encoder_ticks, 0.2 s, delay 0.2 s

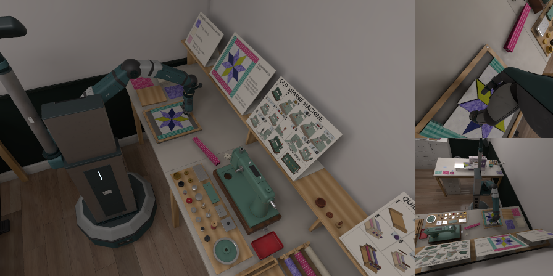R joints 86 50 73 69 94, 131 -572 82, 59 15 -79, -81 11 -58, 27, tips 15 17 125, 15 76 125, 6 43 74. Torso joints 558. Base. Camera -1062 -158 1247, 59 -30 -75, -38 -92 7
3029,2612,2874,2830,3116,27,15,17,125,15,76,125,6,43,74,558,0,0,2048

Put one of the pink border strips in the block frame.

3030,2579,2930,2731,2926,27,15,17,125,15,76,125,6,43,74,558,0,0,2048
